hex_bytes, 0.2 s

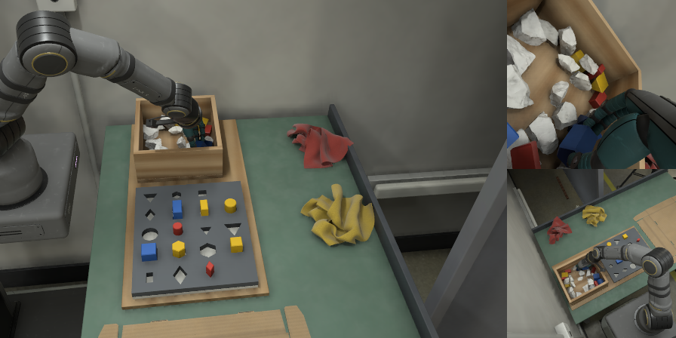R -106 825 991, 15 98 -10, 13 8 99, 32, tips 13 18 105, 17 62 105, 4 62 105. Base. Camera 897, 3 67 74, 100 -5 0

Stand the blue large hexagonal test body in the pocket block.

78A7C96697FE7E481DC908027DA809804823803800800800800800800
